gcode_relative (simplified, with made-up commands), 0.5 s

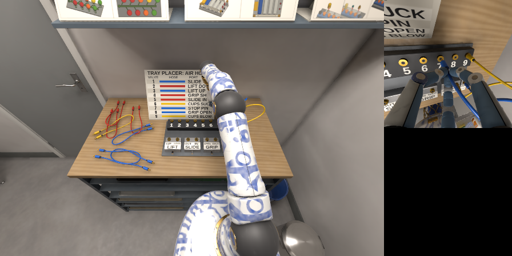R 658 -3 128, -9 -33 -94, -45 -83 34, 4, tips 0 -9 147, 9 7 148, -9 6 148. Base. Head 0 50. Camera 17 151 734, 64 0 -77, 0 -100 0

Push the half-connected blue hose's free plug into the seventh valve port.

G91 G1 X-1.5 Y-0.9 Z-6.2 A0.0 B0.0 C0.0 S0.0
M100 (thumb) 0.0 -4.7 0.5
